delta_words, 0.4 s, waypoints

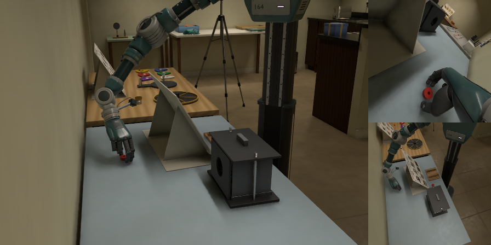R -228 558 1225, 0 100 -1, 56 -1 -83, 45, tips 15 17 124, 24 77 126, 7 78 126, -10 40 66, -22 39 60. Base. Camera 575, -1 33 94, 100 2 0

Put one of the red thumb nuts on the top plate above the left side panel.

R up 1 tipaway 0 close 13t500506500i499493500m500494500r500500499l500501500 B500500500
